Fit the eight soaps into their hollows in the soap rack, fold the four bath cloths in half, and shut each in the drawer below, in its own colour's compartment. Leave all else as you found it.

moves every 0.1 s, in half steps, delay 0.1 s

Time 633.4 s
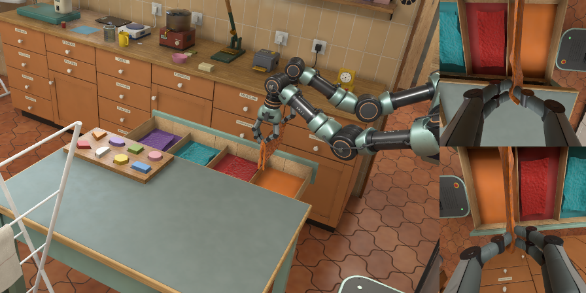C531 R584709661494600502411494544001t500491643i512510645m488509645e660677636 L560710617493600501589507454000t500508643i512492645m488490646e626680571

R524526487498498499500 L522528487501500498500
R528534487495498502500 L527532484503500497500
R528534487492500506500 L527532484510500495500
R529530485487500506500 L529530485515500493500
R531528486485500507500 L529530483516500491500
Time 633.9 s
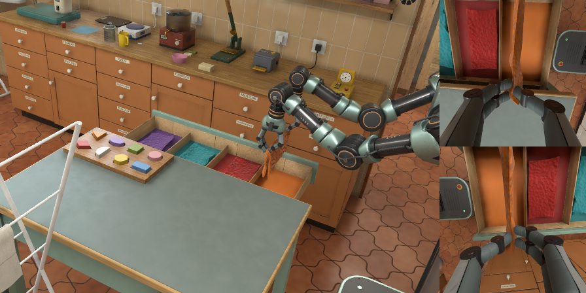C531 R590717658494600499410495544001t500491643i512510645m488509645e665686633 L566718615496600503589505454000t500508643i512492645m488490646e631688568

R535530485485500507500 L531530484516500491500
R535528485485500507500 L533528484515500493500
R534528487485500507500 L532526482513500492500
R532534488487500502500 L529532483506502489500
R527536489489498494500 L524536485500502489500m500515493
